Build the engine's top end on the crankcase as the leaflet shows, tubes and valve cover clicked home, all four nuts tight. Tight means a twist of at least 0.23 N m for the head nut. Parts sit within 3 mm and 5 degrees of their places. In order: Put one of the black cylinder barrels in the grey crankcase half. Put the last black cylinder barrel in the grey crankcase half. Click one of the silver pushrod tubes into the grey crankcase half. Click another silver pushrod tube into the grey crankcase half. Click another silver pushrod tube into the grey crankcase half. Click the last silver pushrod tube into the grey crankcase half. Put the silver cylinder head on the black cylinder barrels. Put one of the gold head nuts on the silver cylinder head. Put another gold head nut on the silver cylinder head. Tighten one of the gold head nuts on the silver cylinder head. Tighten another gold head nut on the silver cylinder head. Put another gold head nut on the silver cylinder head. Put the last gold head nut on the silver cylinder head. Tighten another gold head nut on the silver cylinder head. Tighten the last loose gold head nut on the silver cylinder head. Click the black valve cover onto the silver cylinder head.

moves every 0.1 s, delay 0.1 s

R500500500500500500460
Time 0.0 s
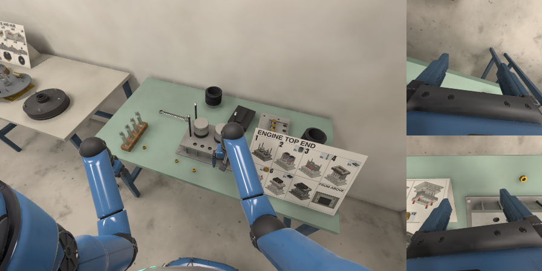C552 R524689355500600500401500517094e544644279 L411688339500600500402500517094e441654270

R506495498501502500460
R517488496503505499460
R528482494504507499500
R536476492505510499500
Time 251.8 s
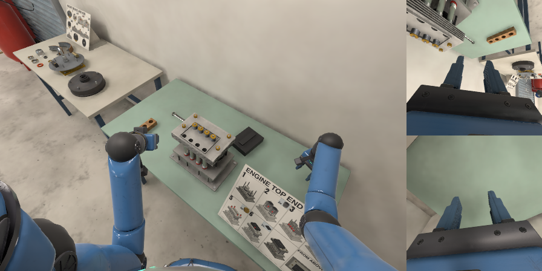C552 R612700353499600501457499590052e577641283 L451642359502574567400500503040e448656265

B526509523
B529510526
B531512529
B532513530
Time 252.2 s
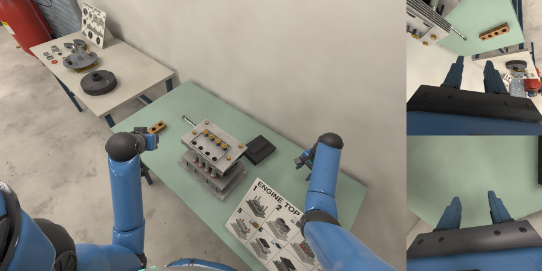C552 R612700353499600500457500590052e576641284 L451643358502574567400500503040e447656264

B533512530
B532512530
B531512529
B529511526
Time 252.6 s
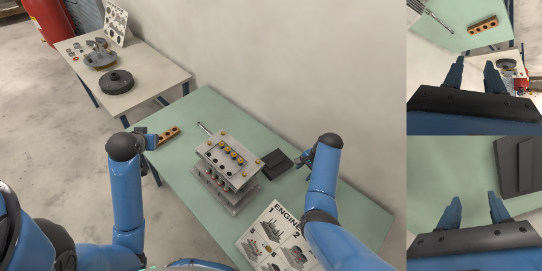C552 R612700353499600500457500590052e576641284 L451643358502574567400500503040e448656264

B525509523
B520507519
B516506515
B510504510
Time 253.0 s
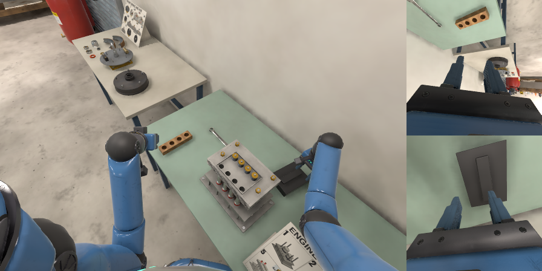C552 R612700352500600500457500590052e577640282 L451643358502575567400500503040e448656263

B505502504
hold
hold
hold
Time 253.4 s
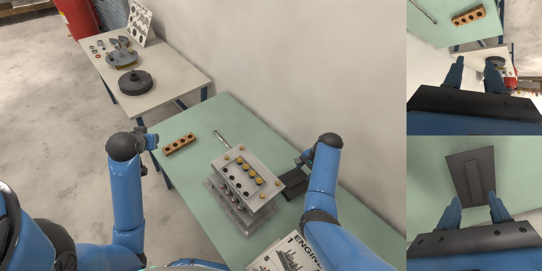C552 R612700353500600500457500590052e577641281 L451643358502574567400500503040e449656263

hold
hold
R499506501
R500511502
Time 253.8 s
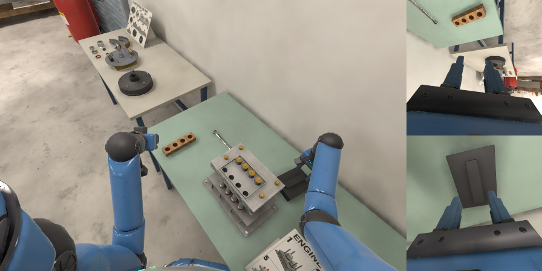C552 R612700353499600500457500590052e577641282 L451643358502574567400500503040e448656263

R500511501
R500510500
R500510499
R500509499
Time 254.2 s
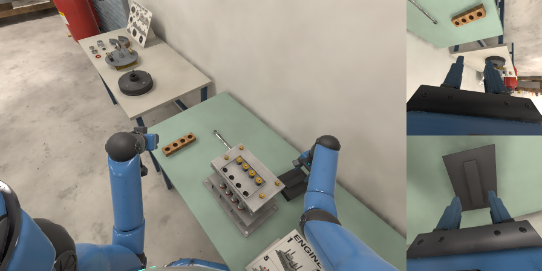C552 R612706353499600500457500590052e577640282 L451643358502574567400500503040e448656263

R500505500
hold
hold
hold
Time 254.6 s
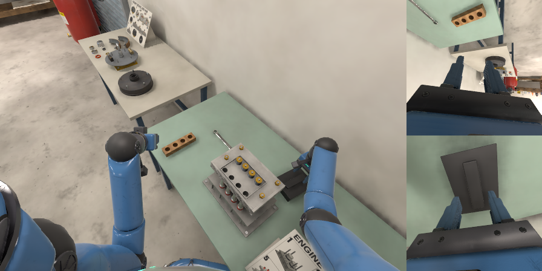C552 R612707353499600500457500590052e578640282 L451643358502574567400500503040e449656263

R499508500500500499500
R498517500
R498520500
R499520501501499500500
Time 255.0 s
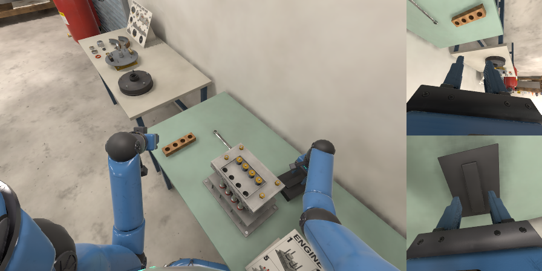C552 R611714353500600500457500590052e577640283 L451643358502574567400500503040e448656263

R499519501
R499517500
R500513500
R500509499
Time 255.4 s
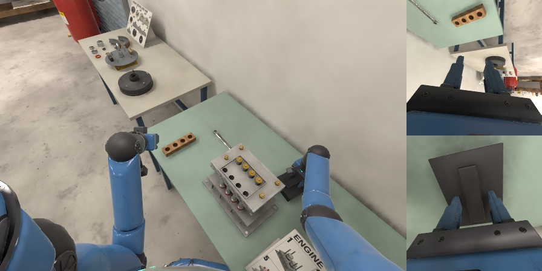C552 R611721353500600501456499590052e578638285 L451643358502574567400500503040e448656263

R500505499
hold
hold
R500499500500500500460
R500499500500500500460
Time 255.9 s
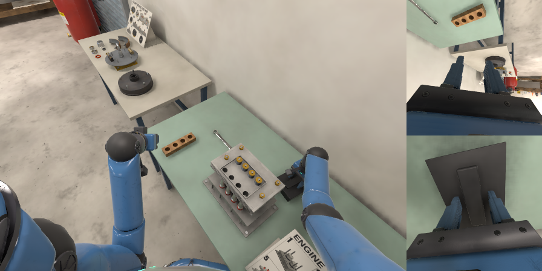C552 R611723353500600501456499590052e578638285 L451643358502574567400500503040e448656263

R500500500500500500460
R500500500
R500499500500500500460
R500499500500500500468
hold
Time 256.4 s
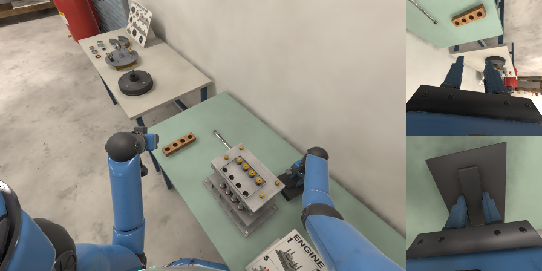C552 R611723353500600501456499590032e578638285 L451643358502574567400500503040e448656263

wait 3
R500493500
R500487500
R500480500
R500475499
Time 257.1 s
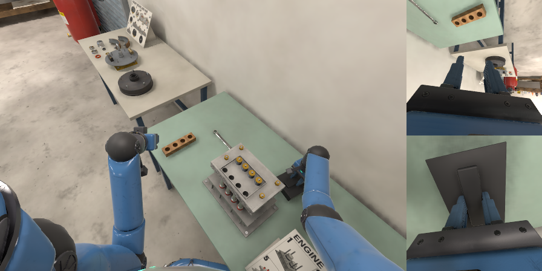C552 R611719353500600501456499590032e578639283 L451643358502574567400500503040e448656263

R500476500
R500481499
R500489499
hold
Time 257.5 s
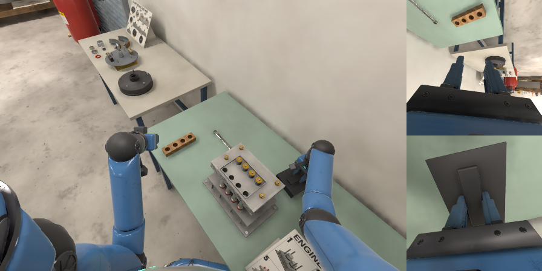C552 R611710353500600501456499590032e577640282 L451643358502574567400500503040e448656263

hold
hold
R499485500
R498471501
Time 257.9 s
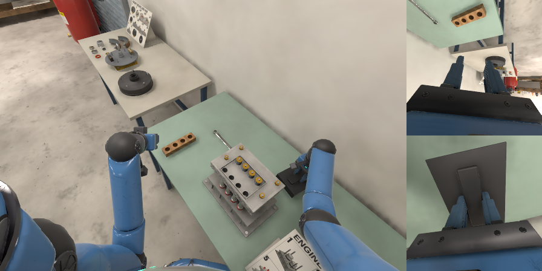C552 R611709353500600500456500590032e577641282 L451643358502574567400500503040e448656263

R494460504
R489454509500498500500
R481456516500490500500
R474462521499481500500
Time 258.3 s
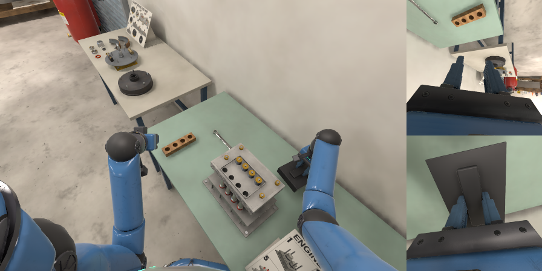C552 R608692356500600501453499588032e575639284 L451643358502574567400500503040e448656263

R468469525499476500500
R464473529500476500500
R462475530500476500500
R463475530501476500500
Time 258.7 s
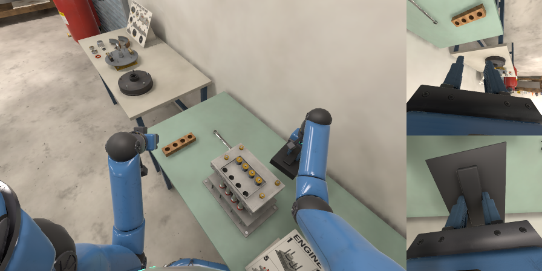C552 R593679368500600500425500566032e570633294 L451643358502574567400500503040e448656263

R462475528501477500500
R461475526500477500500
R459474522500477500500
R457474519500477500500
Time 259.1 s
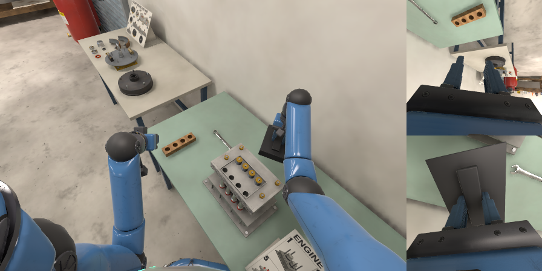C552 R576668380500600500406500535032e563625304 L451643358502574567400500503040e448656263

R455475516500476500500
R455475513500476501500
R454474509501477501500
R453474506501477500500
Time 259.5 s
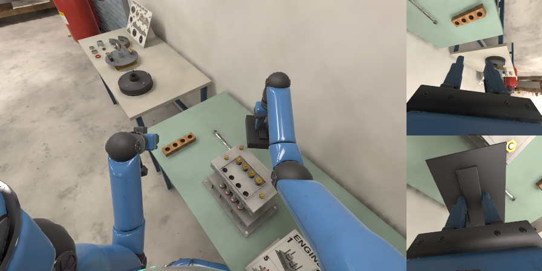C552 R557658386500600500400500499032e554618310 L451643358502574567400500503040e449656263

R452475503504477500500
R452477501507478500500
R452477499509478500500
R452476498509478500500
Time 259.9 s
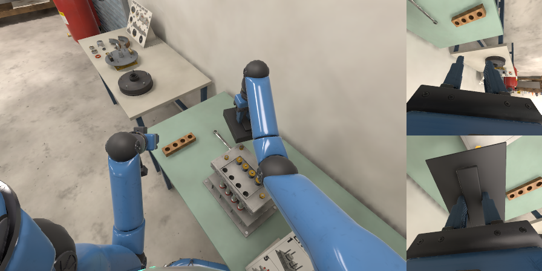C552 R536648388499600508406502465032e544618309 L451643358502574567400500503040e448656263

R452477497507479500500
R452479496506479500500
R454484495502477499500
R459491495498477497500
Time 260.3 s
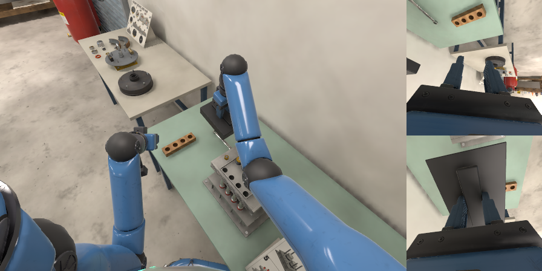C552 R515638387495598517423507436032e534616308 L451643358502574567400500503040e449656263

R471505496492486496500
R484518496488495496500
R494523496490499497500
R499521497495500499500
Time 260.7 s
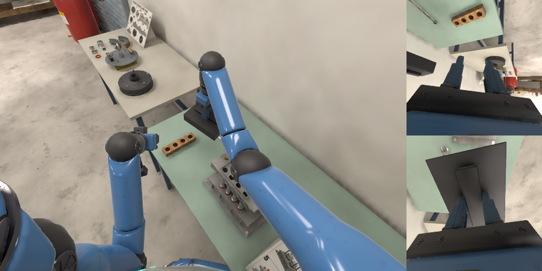C552 R504641385498600505437503423032e529610311 L451643358502574567400500503040e449656263

R501512499
hold
hold
hold
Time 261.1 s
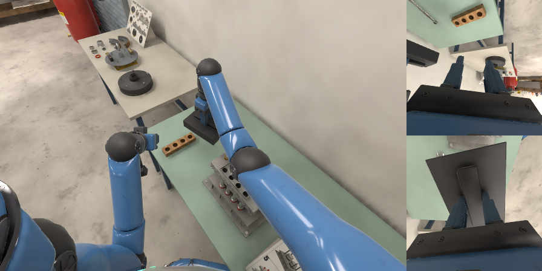C552 R504648385499600501437500423032e529609311 L451643358502574567400500503040e448656263

B499500499
B492499493
B479497481
R501497496 B464496468
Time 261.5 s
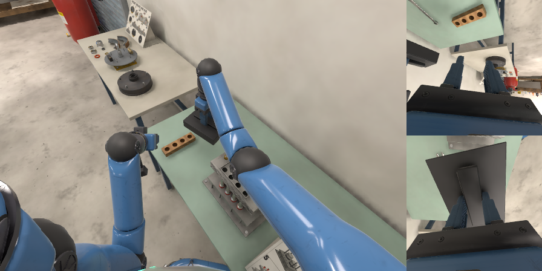C552 R504648384499600500437500423032e530609307 L452643358502575566400500503040e449655260

B453496458
B446495453
B444495451
B447496453
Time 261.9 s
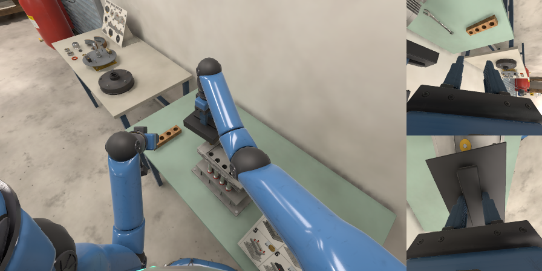C552 R504648385499600500437500423032e528609311 L451643358502575567400500503040e448656262

B455496459
B467497470
B482499483
hold
